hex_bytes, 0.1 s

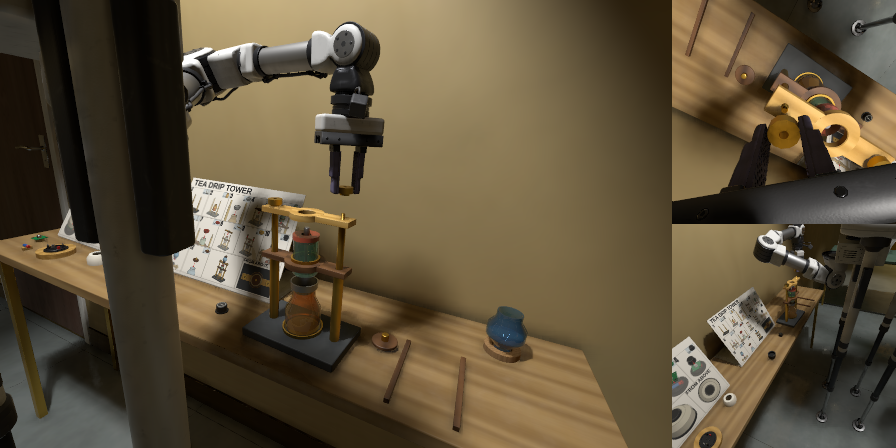R 23 92 565, 0 100 0, -95 0 -32, 29. Base. Camera 432, 2 28 96, 100 -6 0

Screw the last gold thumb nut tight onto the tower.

8017FF81D800800800DB4800800800
